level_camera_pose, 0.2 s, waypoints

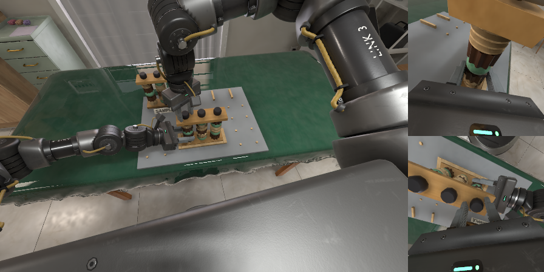R -65 403 348, 0 100 0, -72 0 -70, 38. L -63 527 349, 84 41 37, 40 0 -92, 45. Camera 596, 0 84 54, 100 0 0
R484601337500600500428500430038 L484632337584541537540500408045

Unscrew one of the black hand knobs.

R484601337500600500422500437038 L484633337583542536540500408035
